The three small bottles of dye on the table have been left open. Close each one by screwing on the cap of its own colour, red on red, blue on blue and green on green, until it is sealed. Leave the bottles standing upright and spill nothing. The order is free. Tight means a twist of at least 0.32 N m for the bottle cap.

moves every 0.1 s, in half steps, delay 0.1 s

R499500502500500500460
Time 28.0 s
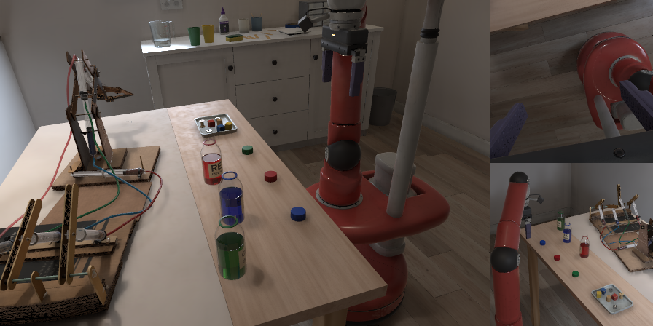C529 R551558445500600500470500596110e573543518

R484504497500492500460
R459512488500478500460
R431526477500466500460
R411538470500454500471
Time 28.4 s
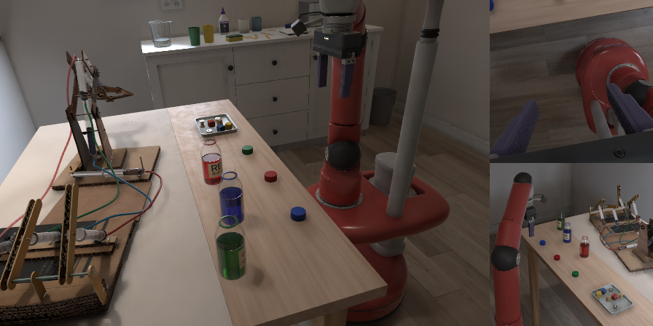C529 R545560443500600500460500592072e573543516

R402546470500448500500
R401554472499448502500
R409564473497448501500
R421576476500448500500
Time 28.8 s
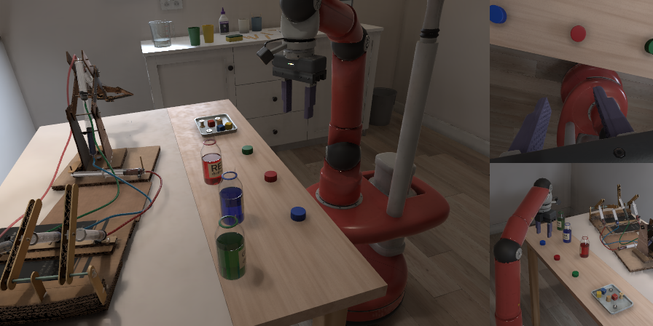C529 R524572436500600500429500570051e570544505

R439586480500450500500
R457590484499452502500
R475580493499460502500
R490562498499470502500
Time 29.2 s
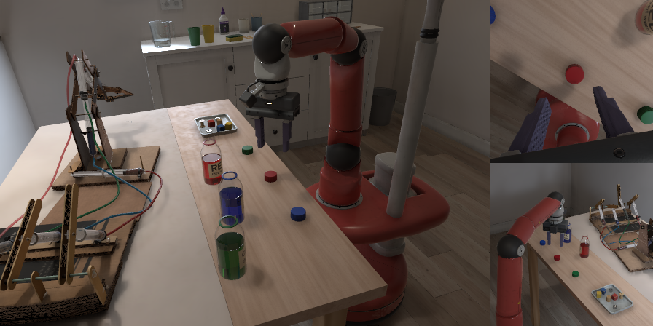C529 R511591432500600501408500539051e567545498

R497538501497482501500
R501514503
R501502503500498500500
R502498501
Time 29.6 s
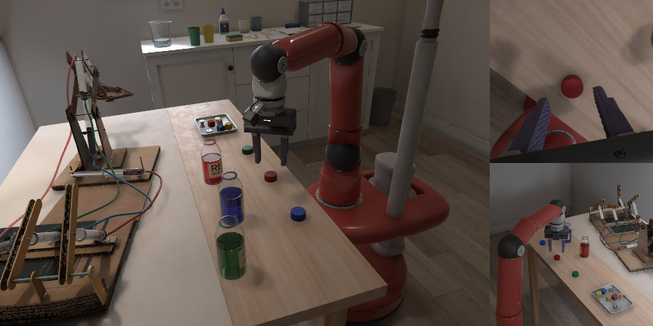C529 R510598432500600500404500529051e567545498

R502498501
R501510503
R500528504
R500538504
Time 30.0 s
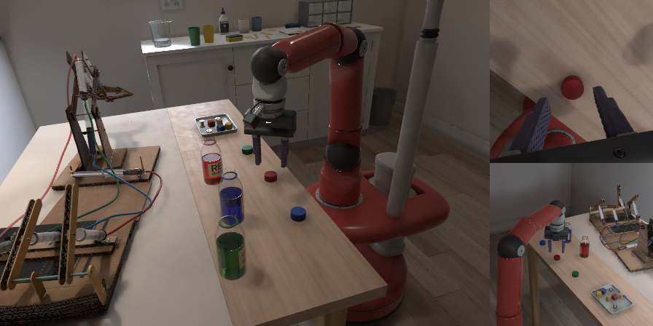C529 R510600432500600500404500528051e567545498

R500540504
R501532503
R501518503
R501508503
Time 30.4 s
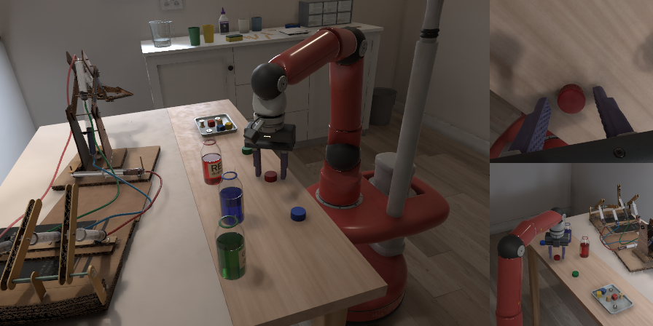C529 R510608432500600500404500528051e567545498

hold
hold
R501498503500500500460
R501498503500500500460
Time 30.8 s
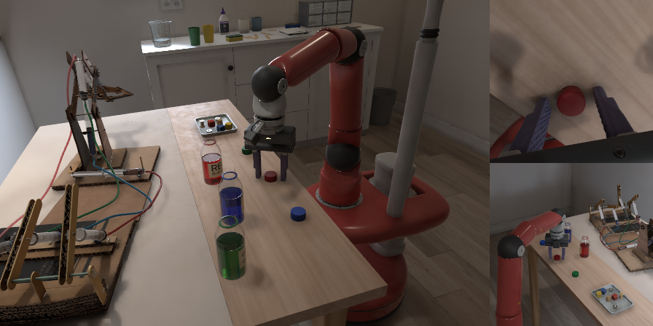C529 R510609432500600500404500528051e567545498

R501498503499500502460
R502498501499500502466
R502498501500500500500
hold
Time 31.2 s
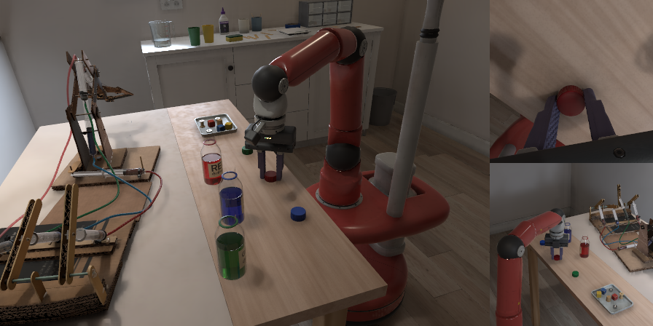C529 R510609432500600500404500528029e567545498

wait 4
R501498503
hold
R503498503
hold
R501498503
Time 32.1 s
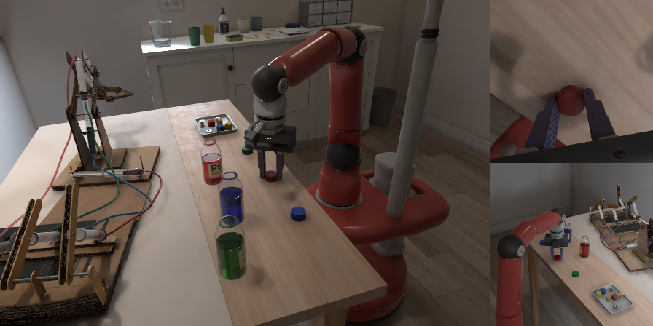C529 R510609432500600500404500528029e567545498

hold
R499480502500484500500
R499454502500458500500
R492426503499432502500
R483406503500412504500
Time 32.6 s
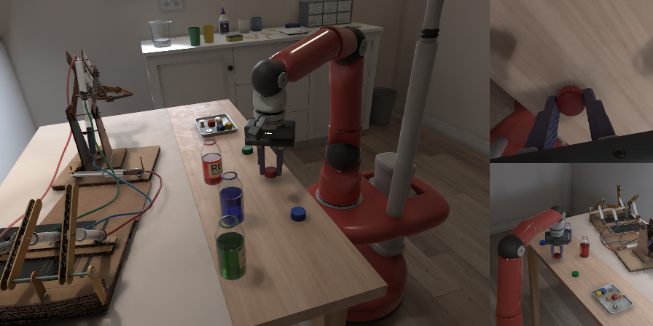C529 R510604432500600500401500514029e567545499

R469400501503400508500
R455402501504398511500
R437416504506398511500e473514454
R416434505507398514500e461520447
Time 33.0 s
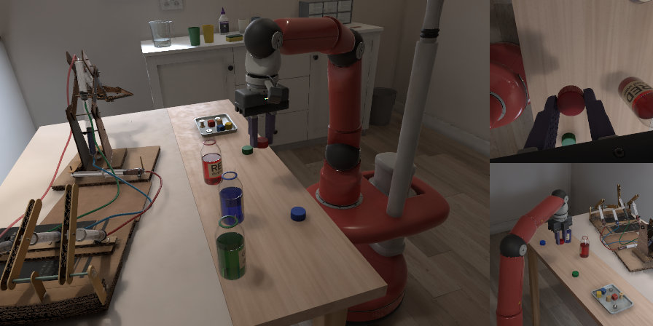C529 R503583432495600500417495445029e564546495

R406454503509400513500
R401472505511408514500
R414490504509422513500
R441506504508440510500
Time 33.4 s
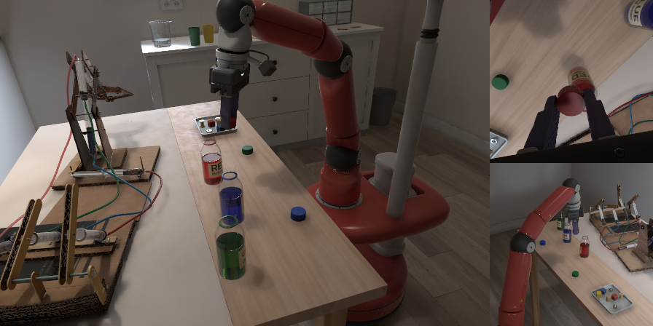C529 R484572433486599499476496403029e553551484

R467510505506464507500
R488506503503486503500
R497500501
hold
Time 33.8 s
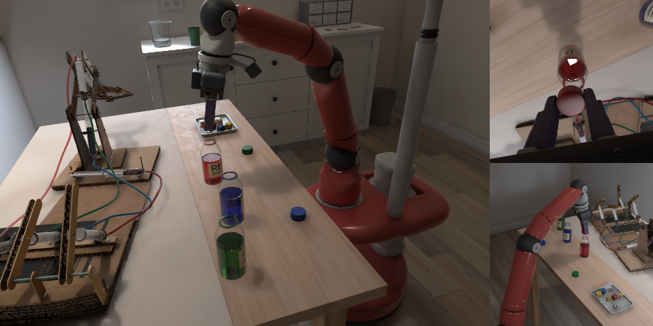C529 R475574434481598499506500400029e549553483

hold
R502500501
R502504496
R502508496
